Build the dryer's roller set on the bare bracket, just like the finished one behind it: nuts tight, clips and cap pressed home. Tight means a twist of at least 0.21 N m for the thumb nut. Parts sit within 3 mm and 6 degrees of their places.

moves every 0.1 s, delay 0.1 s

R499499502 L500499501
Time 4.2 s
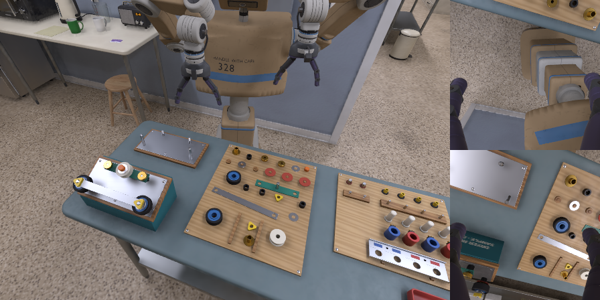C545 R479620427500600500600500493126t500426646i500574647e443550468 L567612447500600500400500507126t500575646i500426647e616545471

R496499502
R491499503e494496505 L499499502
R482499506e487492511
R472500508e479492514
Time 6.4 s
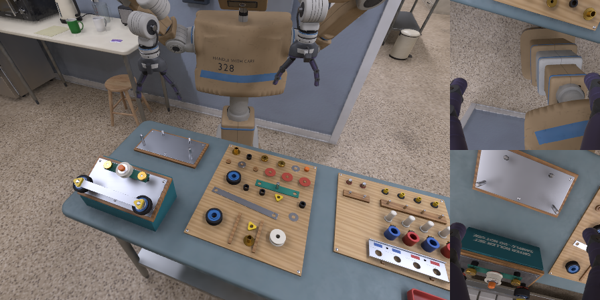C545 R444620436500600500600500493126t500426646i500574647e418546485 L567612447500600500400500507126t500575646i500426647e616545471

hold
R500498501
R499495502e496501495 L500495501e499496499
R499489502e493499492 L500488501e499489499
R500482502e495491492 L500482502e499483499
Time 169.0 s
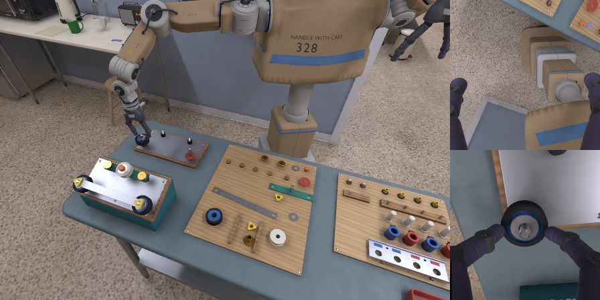C545 R413672443500600500587500452044t500469646i500530646e446568472 L646577423500600500401500489126t500575646i500426647e690510456

R501486503
R501486502
R502490501
hold
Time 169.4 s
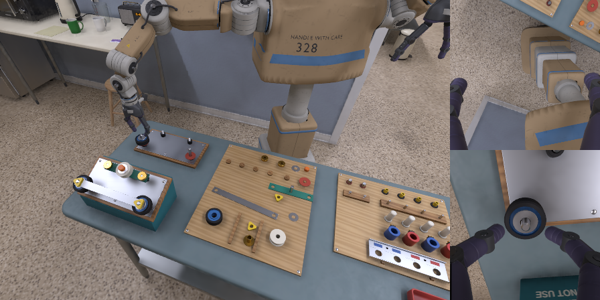C545 R413668443500600500587500452044t500469646i500530646e446566475 L646577423500600500401500489126t500575646i500426647e690510456

R501498501
hold
Rt500502500i500498500
R503497500t500505500i500495500
R505495499
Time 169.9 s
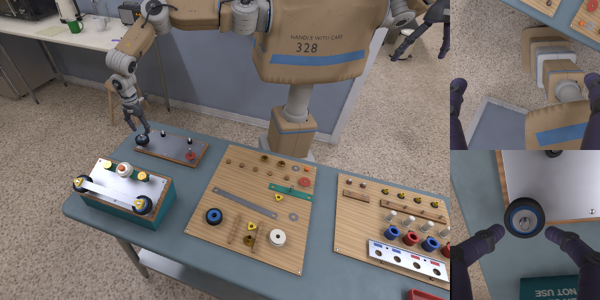C545 R413667443500600500588500452041t500471646i500529646e446566475 L646577423500600500401500489126t500575646i500426647e690510455

R509493498t500505500i500495500
R513492497t500502500i500498500
R516491495t500505499i500493499
R520490495t500501500i500499500
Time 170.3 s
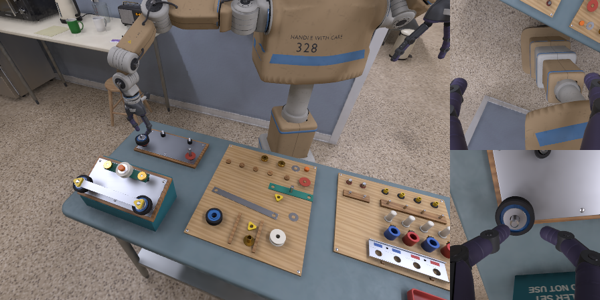C545 R418665441499600500588501452031t500476646i500524646e446565478 L646577423500600500401500489126t500575646i500426647e690510456

R524492494500499499500t500504499i500494499
R528496492t500499501i500501501
R532498491500499500500
R535498490
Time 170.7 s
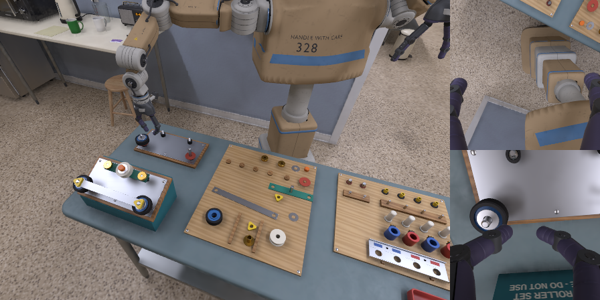C545 R430663437499600500588501453028t500477646i500522647e446564480 L646577423500600500401500489126t500575646i500426647e690510455

R539498490
R541498489500499499500i500501500
R542497488
R542497488500499499500
